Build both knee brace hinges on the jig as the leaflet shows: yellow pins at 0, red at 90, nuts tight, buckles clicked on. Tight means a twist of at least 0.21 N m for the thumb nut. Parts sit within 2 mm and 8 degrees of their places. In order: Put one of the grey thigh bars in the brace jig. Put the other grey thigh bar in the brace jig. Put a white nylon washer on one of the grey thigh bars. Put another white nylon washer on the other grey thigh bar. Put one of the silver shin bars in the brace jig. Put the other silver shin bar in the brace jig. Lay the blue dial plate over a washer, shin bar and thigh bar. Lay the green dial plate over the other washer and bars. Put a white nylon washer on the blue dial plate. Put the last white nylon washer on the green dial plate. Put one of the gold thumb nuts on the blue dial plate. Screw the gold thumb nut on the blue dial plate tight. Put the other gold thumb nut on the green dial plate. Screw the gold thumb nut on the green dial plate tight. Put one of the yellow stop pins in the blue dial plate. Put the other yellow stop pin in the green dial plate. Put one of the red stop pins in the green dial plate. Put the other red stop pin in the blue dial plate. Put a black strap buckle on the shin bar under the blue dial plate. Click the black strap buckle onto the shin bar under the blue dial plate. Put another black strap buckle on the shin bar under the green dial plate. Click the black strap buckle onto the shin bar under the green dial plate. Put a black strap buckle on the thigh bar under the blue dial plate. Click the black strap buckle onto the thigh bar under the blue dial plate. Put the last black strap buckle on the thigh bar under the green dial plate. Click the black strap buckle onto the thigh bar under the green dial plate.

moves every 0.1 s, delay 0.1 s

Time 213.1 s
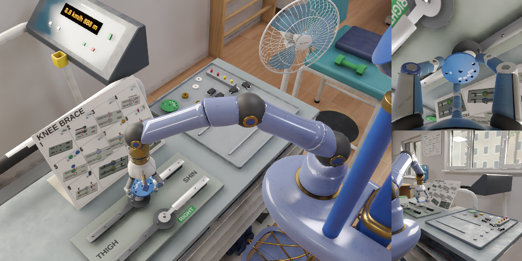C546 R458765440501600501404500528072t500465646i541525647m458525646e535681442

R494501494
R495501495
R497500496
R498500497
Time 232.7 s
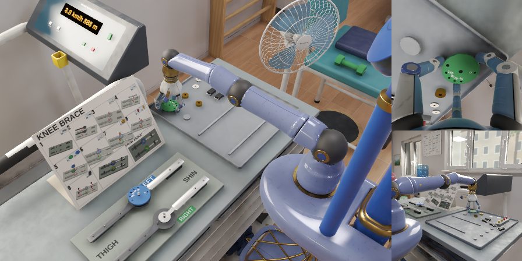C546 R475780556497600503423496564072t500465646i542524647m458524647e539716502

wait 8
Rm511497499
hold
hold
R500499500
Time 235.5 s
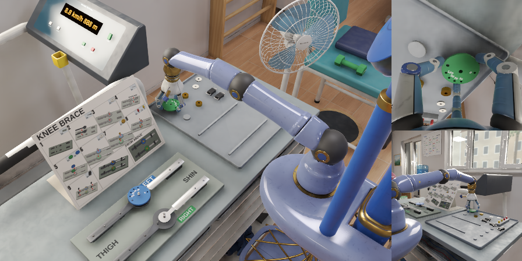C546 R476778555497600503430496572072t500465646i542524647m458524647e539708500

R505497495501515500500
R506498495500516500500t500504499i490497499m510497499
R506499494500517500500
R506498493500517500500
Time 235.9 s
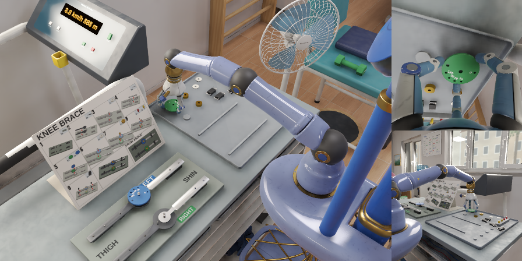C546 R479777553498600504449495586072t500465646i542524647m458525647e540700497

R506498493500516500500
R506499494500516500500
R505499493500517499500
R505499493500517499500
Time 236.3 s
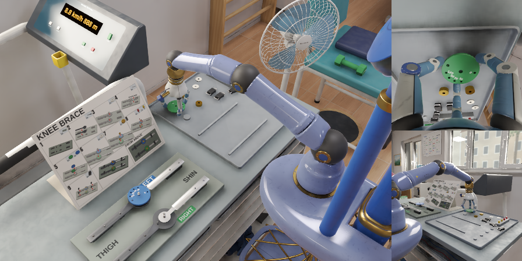C546 R482776549499600505472495596072t500465646i542524647m458525647e540694494

R505500493500517500500
R506499494500516500500
R506499493500516500500
R505499493500517500500
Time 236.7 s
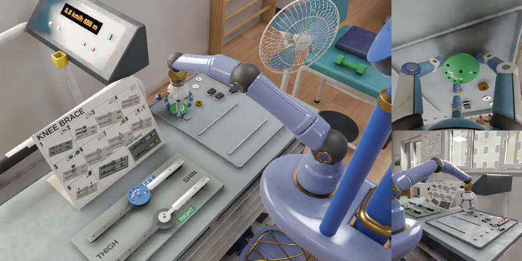C546 R484776546500600505497495600072t500465646i542524647m458525647e540690491

R505499494500517499500
R505500494500517499500
R505499494500517500500
R506499493500516500500
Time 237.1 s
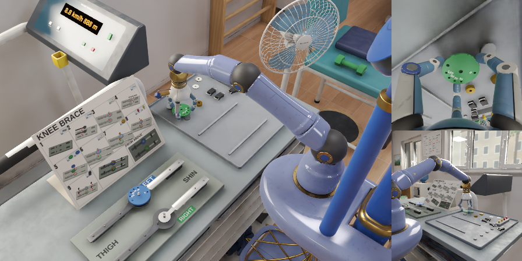C546 R486776543502600505523495597072t500465646i542524647m458525647e539688487

R506499494500516499500
R505499493500516499500
R505499493501516500500
R505499494501515500500
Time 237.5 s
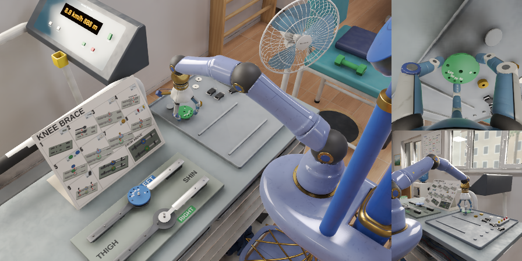C546 R488776540504600505547494588072t500465646i542524647m458525647e539685484

R505500495500512500500
R503500496500509500500e497499494
R502500497500506500500
R501500498500503499500
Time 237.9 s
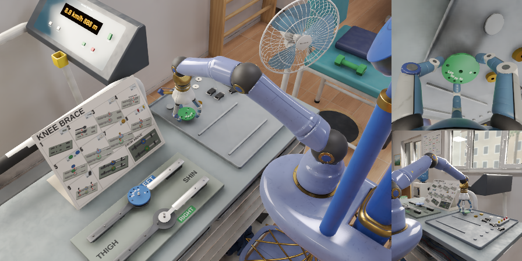C546 R490776538504600504561494579072t500465646i542524647m458525647e539683481

hold
hold
hold
R501499497
R501498494
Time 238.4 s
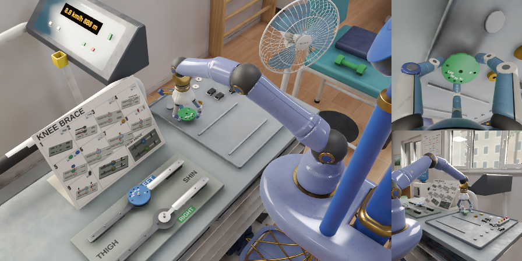C546 R490776537505600504562493578072t500465646i542524647m458525647e538684480

R502497489500500501500
R503496485
R504495481
R503494479
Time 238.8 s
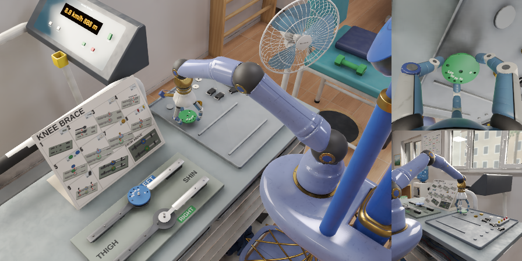C546 R491775532504600504562494578072t500465646i542524647m458525647e539680477

R504494477
R505494477
R505494476
R505494475
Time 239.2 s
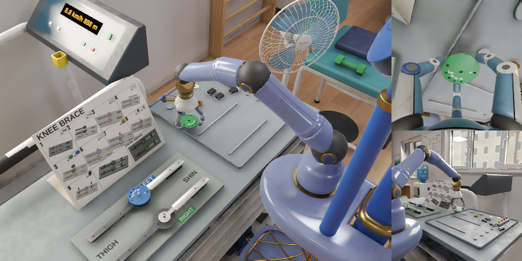C546 R493772522504600505562494578072t500465646i542524647m458525647e541674470

R505494475
R505494475
R505495476500501500500
R504495476
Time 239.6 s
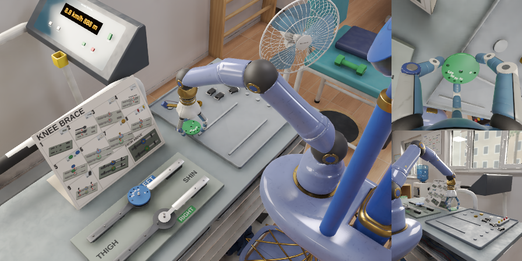C546 R495770511504600505562494578072t500465646i542524647m458525647e545668463

R502495475
R499495473
R496496473
R495498473
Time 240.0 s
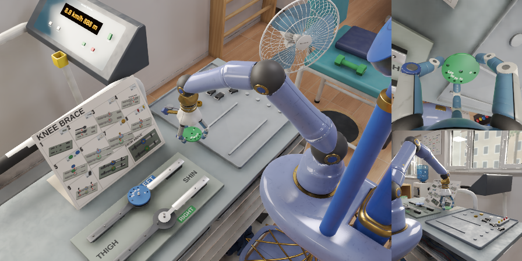C546 R496768500503600505563494577072t500465646i542524647m458525647e548663457

R493499472
R493499471499500500500
R494498471
R494498472
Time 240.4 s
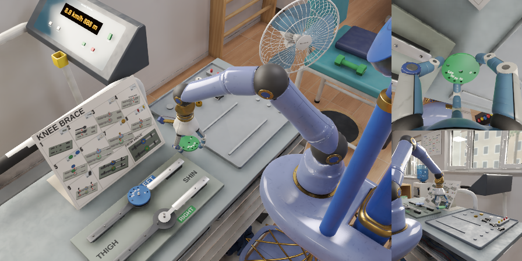C546 R493768487504600504563494578072t500465646i542524647m458525647e549662451

R493498472
R491499471
R491499471
R492500471t500503499m511497498
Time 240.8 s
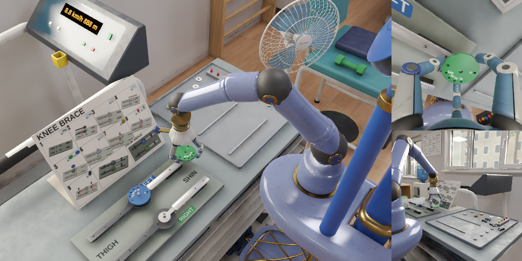C546 R490767475504600504563494577072t500465646i542524647m458525647e550662445

R493499471
R493499470
R493498470m510497499
R493497471
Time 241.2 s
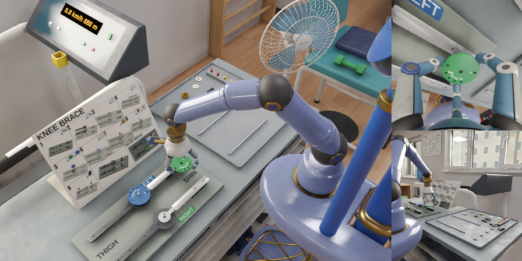C546 R487767462504600504563494578072t500464646i542524647m458525646e550662440

R493497471
R493497471
R493497472
R493498473m511497499
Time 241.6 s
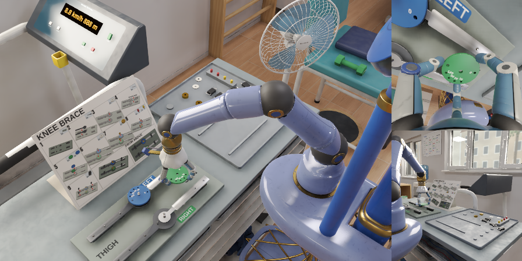C546 R483765449504600504563494578072t500464646i542524647m458525646e550663434

R493499473
R493499473
R493498472
R493498472m510497499
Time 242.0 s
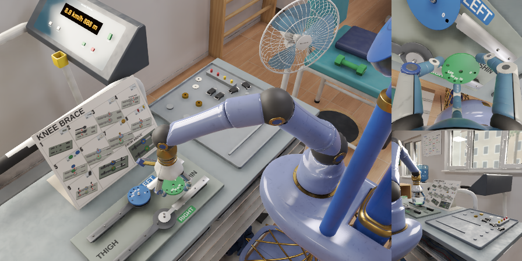C546 R480765437504600504563494577072t500464646i542524647m458525646e550665429

R494499473
R495500475
R495501479
R495501483
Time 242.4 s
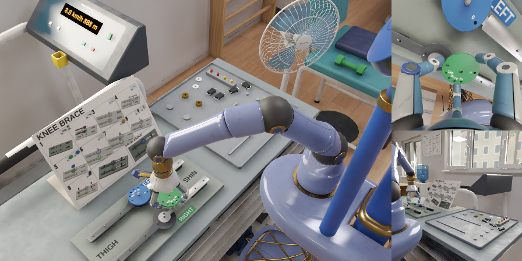C546 R478765425504600504563494578072t500464646i542524647m458525646e549668425

R495501485m511497499
R497501487
R498501489
R498501490m510497499
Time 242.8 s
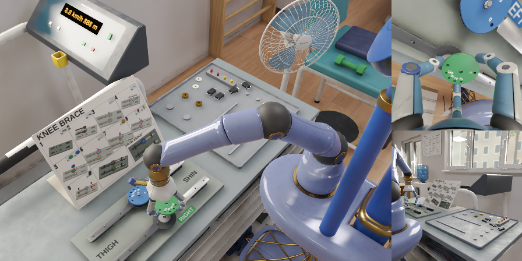C546 R476765419504600504563494577072t500464646i542524647m458525646e548670422

R497502490
R498502490
R498501491
R498500493
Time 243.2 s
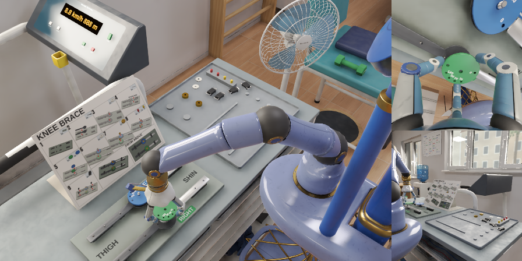C546 R475766415504600504563494578072t500464646i542524647m458525646e547672420

R499501495
R499501497
R499500498
hold
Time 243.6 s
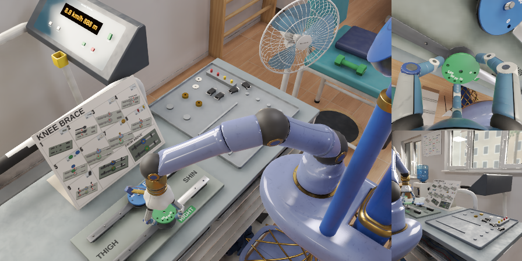C546 R474767413504600504563495578072t500464646i542524647m458525646e546673419

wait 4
R500501501
hold
R500501501
R500501500
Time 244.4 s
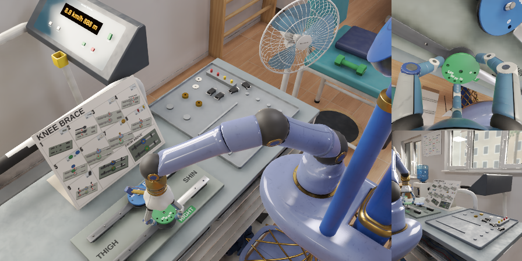C546 R474767413504600504563495578072t500464646i542524647m458525646e546673419

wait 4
R500500501
Rm510496499
R501500501
hold
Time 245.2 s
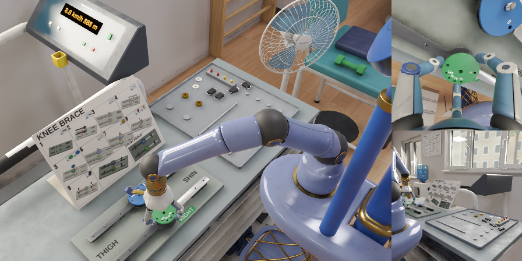C546 R474767413504600504563495578072t500464646i542524647m458525646e546673419

R500501501
hold
R500501500m511497499
R500501500
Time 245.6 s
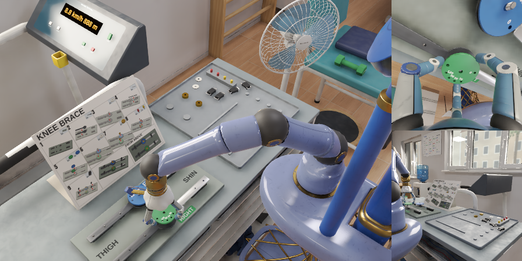C546 R474768413504600504563495578072t500464646i542524647m458525646e546673419

R500501500
R500501500
hold
hold
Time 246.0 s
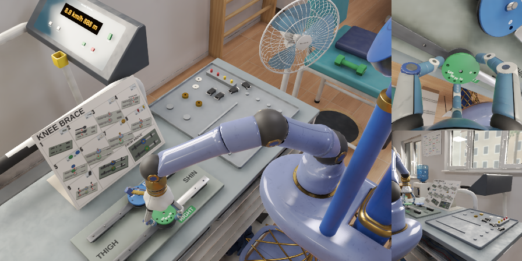C546 R474768413504600504563495578072t500464646i542524647m458525646e546674419

hold
Rm510496499
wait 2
R500500500
R500501500
R500502500
R500502500
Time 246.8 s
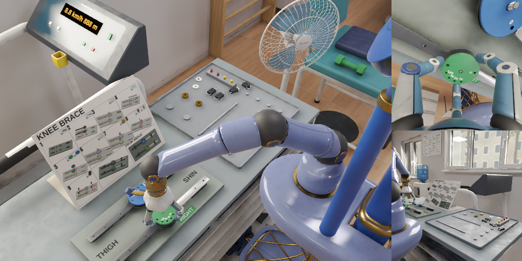C546 R474769413504600504563495578072t500464646i542524647m458525646e545674419

R500502500
R500502500
R500502500
R500502500
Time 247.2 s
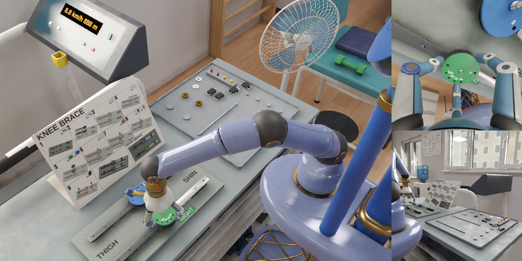C546 R474770413504600504563495578072t500464646i542524647m458525646e545674419

R500502500
R500499500
Rm510497499
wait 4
R500500501
hold
hold
hold
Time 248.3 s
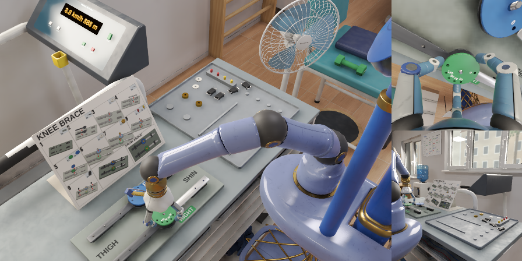C546 R474770413504600504563495578072t500464646i542524647m458525646e545674419

R500501500
R500502500
hold
R500501500
R500501501
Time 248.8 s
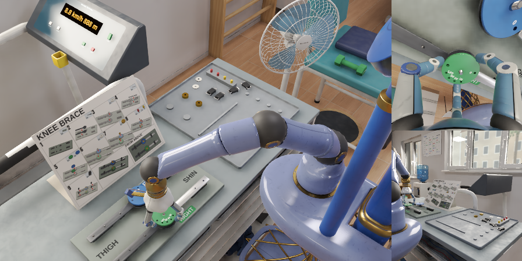C546 R474770413504600504563495578072t500464646i542524647m458525646e545675419

R500502501
R501502500
Rt500504499
R500501500m511497499
